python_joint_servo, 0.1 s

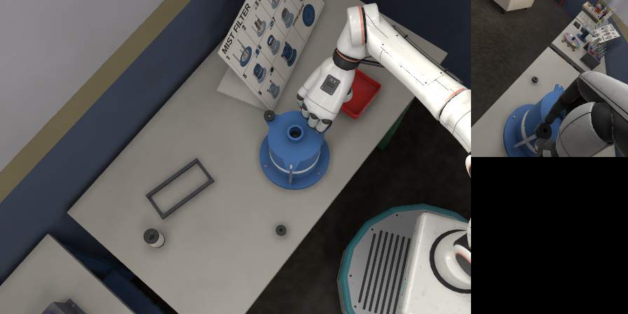R joints 41 17 87 -1 110 -151, 504 -226 1059, 2 -1 -100, 34 94 0, 15, tips 21 41 176, 21 93 178, 9 61 105, -14 58 93, -31 56 84. Torso joints 461. Camera 474 298 2308, 18 -27 -95, -95 -29 -9
arm.servo_j([0.711, 0.288, 1.519, -0.017, 1.922, -2.633])
arm.gripper.move(0.015)
arm.move_thumb(0.021, 0.041, 0.176)
arm.move_index(0.021, 0.093, 0.178)
arm.move_middle(0.009, 0.061, 0.105)
arm.move_ring(-0.014, 0.058, 0.093)
arm.move_little(-0.031, 0.056, 0.084)
torso.move(0.461)

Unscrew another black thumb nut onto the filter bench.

arm.servo_j([0.712, 0.289, 1.525, -0.014, 1.915, -2.634])
arm.gripper.move(0.016)
arm.move_thumb(0.021, 0.040, 0.177)
arm.move_index(0.021, 0.092, 0.178)
arm.move_middle(0.009, 0.062, 0.104)
arm.move_little(-0.030, 0.056, 0.084)
